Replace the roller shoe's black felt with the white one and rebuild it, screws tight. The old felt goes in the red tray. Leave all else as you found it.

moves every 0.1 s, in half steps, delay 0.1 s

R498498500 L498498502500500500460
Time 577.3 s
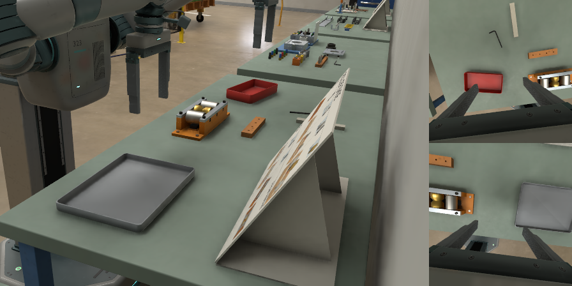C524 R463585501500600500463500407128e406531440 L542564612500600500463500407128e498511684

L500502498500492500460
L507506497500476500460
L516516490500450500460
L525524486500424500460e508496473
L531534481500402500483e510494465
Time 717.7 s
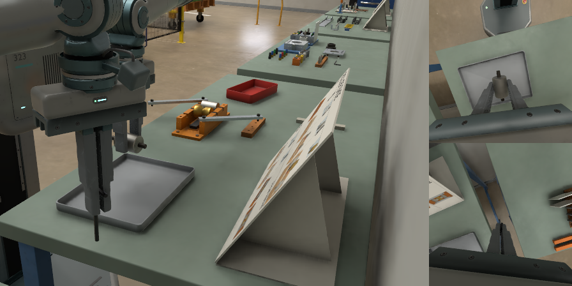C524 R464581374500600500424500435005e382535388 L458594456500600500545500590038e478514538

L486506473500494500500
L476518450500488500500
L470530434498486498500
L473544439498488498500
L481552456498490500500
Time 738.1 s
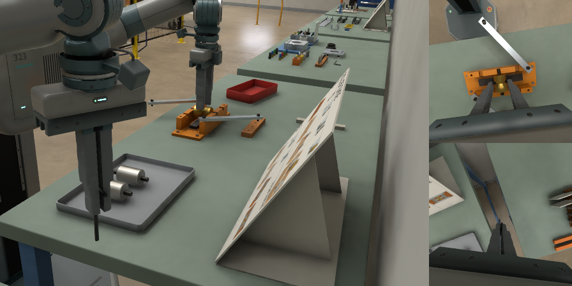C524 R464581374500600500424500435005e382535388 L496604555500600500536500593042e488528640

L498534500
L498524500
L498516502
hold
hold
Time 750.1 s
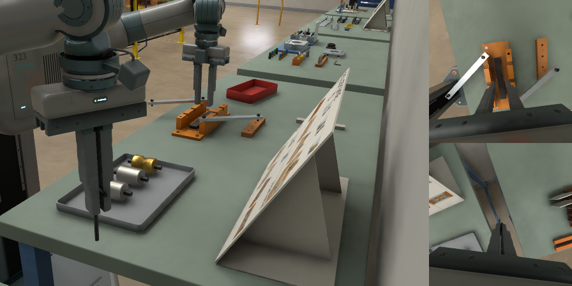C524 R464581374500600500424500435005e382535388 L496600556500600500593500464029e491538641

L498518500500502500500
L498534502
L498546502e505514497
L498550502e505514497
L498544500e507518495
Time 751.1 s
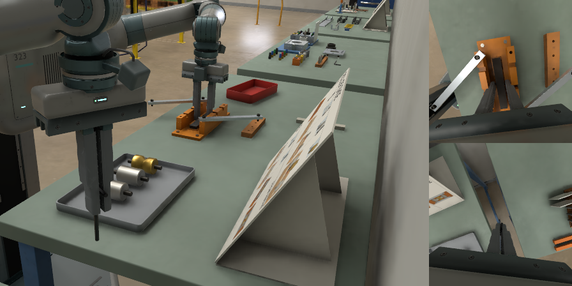C524 R464581374500600500424500435005e382535388 L496613555500600500593500463029e492543641

L498500500500500500488
hold
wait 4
L500494502
L500484502
L500460502
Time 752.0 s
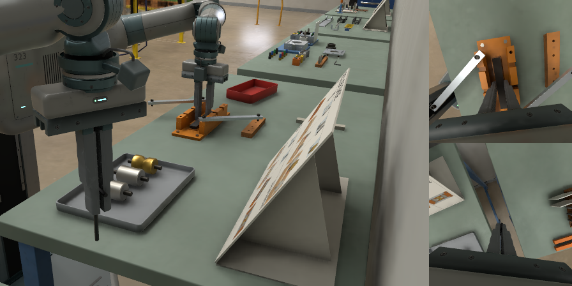C524 R464581374500600500424500435005e382535388 L496613555500600500593500463021e492543641

L498438502
L501418506
L505412517e487466506
L522426542502504500500e479480529
L535450570502506500500e470496550
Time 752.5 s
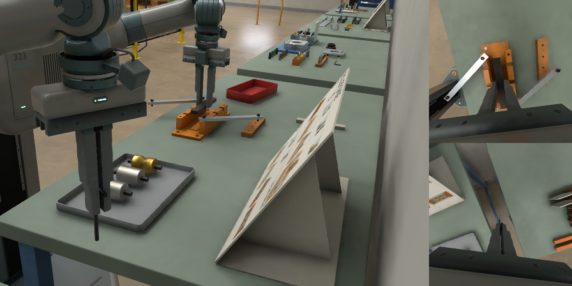C524 R464581374500600500424500435005e382535388 L497598557500600499593500463021e489537643

L551476601502508500500
L560494619500508498500
L567502628500508498500
L566504630502510498500
L568504630502510498500
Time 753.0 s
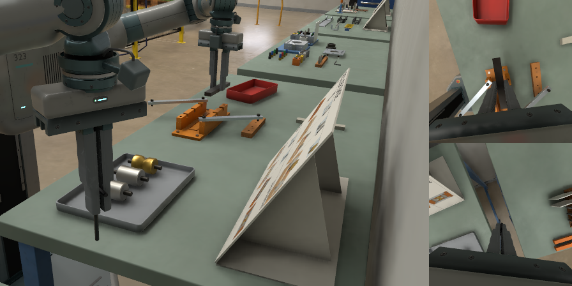C524 R464580374500600500424500435005e382535388 L509594581500600499590500457021e479545661

L566506630502510498500e455530556
L568506630502510498500
L569504628502510498500
L569504628502510498500
L567504628502510498500
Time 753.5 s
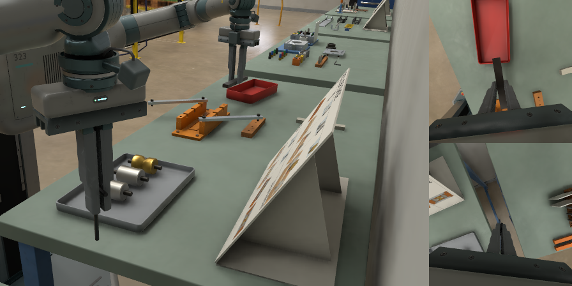C524 R464580374500600500424500435005e382535388 L523595607499600499587500451021e470551671

L567506628502508498500
L562510619502508498500
L551522599503508496500
L539532573
L524536542
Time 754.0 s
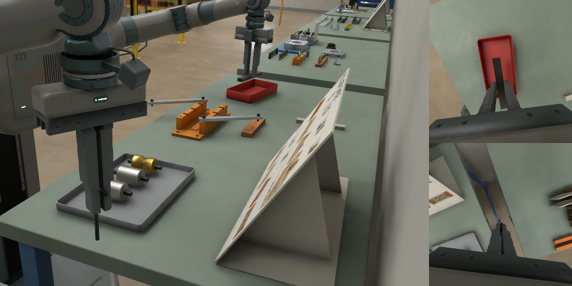C524 R464580374500600500424500435005e382535388 L538599637499600499583500444021e466556675

L509532518
L501520504
hold
hold
hold
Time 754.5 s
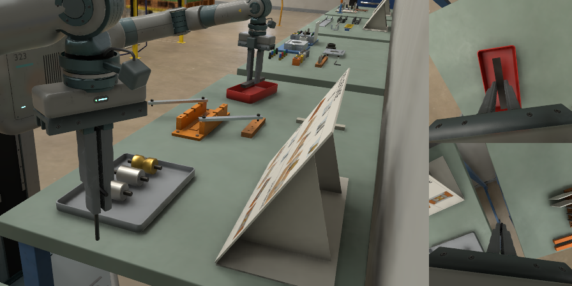C524 R464580374500600500424500435005e382535388 L540604641501600500583500444021e465557676

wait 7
L498496498
hold
hold
hold
L496498497
L496502497500502502500
L496514497
L498524498
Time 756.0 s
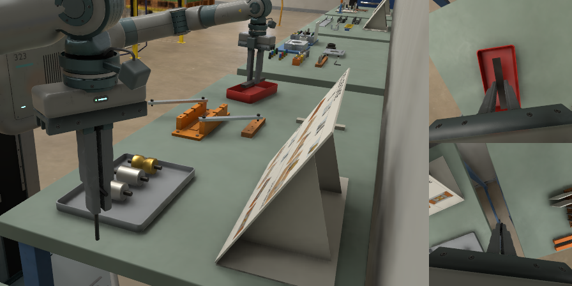C524 R464580374500600500424500435005e382535388 L540604640500600500583500444021e465557676

L498534498
L498536500
L496532499
L496526499
L498516500
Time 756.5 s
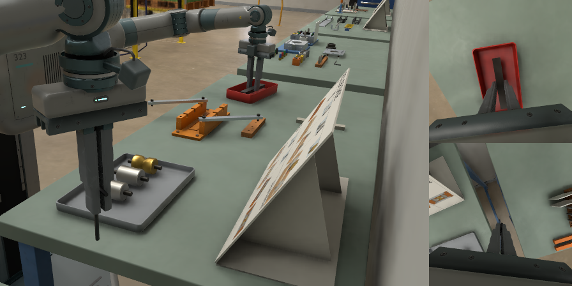C524 R464580374500600500424500435005e382535388 L540612640499600500582501443021e465559676

L498510500
hold
hold
L498500500
hold
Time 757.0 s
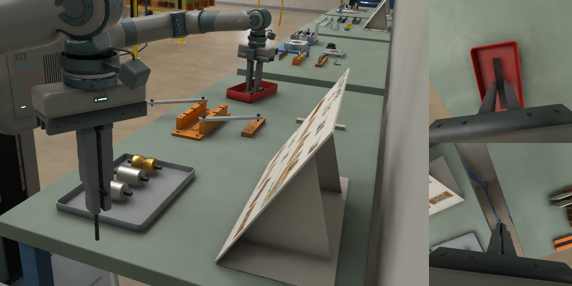C524 R464580374500600500424500435005e382535388 L540614640500600500582500443021e464559677

hold
L498500500500500500514
hold
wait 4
L498488500
L498476500
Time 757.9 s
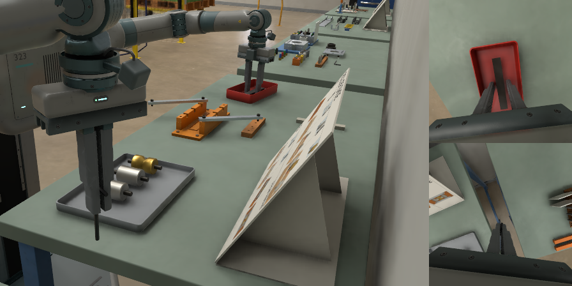C524 R464580374500600500424500435005e382535388 L540615640500600500582500443035e464559677

L498454500e505484493
L498438498e507478491
L504424488
L512424476
L529438448
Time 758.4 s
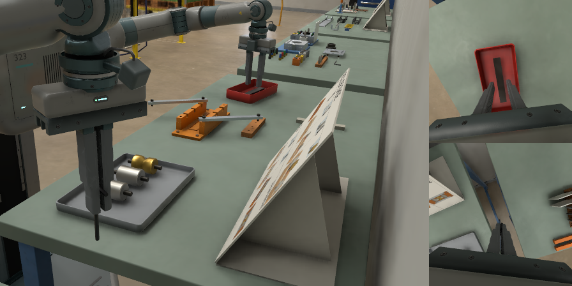C524 R464580374500600500424500435005e382535388 L541603639500600500582500443035e467555674

L545458422
L559480396
L567490383
L568496377
L570498376e574468388
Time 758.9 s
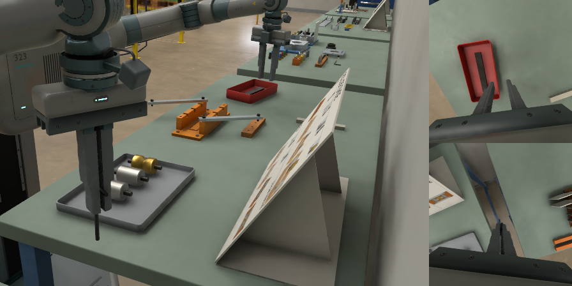C524 R464581374500600500424500435005e383535388 L553596619499600500582501443035e483547657

L570498376
L570498378
L568498381
L564498391
L550498413
